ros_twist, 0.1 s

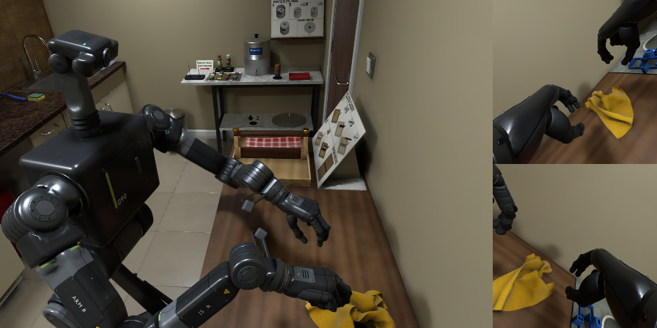R 613 -104 177, 38 12 -92, 88 24 40, 28, tips 15 27 124, 24 70 125, 6 70 125, -10 40 65, -21 39 59. L 551 74 174, 36 -8 -93, -91 19 -36, 30, tips 15 -26 124, 24 -72 125, 6 -71 125, -10 -40 65, -21 -39 59. Base. Camera 604 -589 833, -27 80 -54, 95 30 -4

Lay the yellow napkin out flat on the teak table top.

right_twist: {linear: {x: 0.101, y: 0.017, z: -0.094}, angular: {x: 0.07, y: -0.14, z: 0.17}}
right_gripper: {position: 0.028}
right_thumb: {thumb_x: 0.000, thumb_y: 0.000, thumb_z: 0.000}
right_index: {index_x: 0.000, index_y: 0.000, index_z: 0.000}
right_middle: {middle_x: 0.000, middle_y: 0.000, middle_z: 0.000}
right_ring: {ring_x: 0.000, ring_y: 0.000, ring_z: 0.000}
right_little: {little_x: 0.000, little_y: 0.000, little_z: 0.000}
left_twist: {linear: {x: 0.031, y: -0.049, z: -0.097}, angular: {x: -0.02, y: -0.10, z: -0.10}}
left_gripper: {position: 0.028}
left_thumb: {thumb_x: 0.000, thumb_y: 0.000, thumb_z: 0.000}
left_index: {index_x: 0.000, index_y: 0.000, index_z: 0.000}
left_middle: {middle_x: 0.000, middle_y: -0.012, middle_z: 0.002}
left_ring: {ring_x: 0.000, ring_y: 0.000, ring_z: 0.000}
left_little: {little_x: 0.000, little_y: 0.000, little_z: 0.000}
cmd_vel: {linear: {x: 0.000, y: 0.000}, angular: {z: 0.00}}
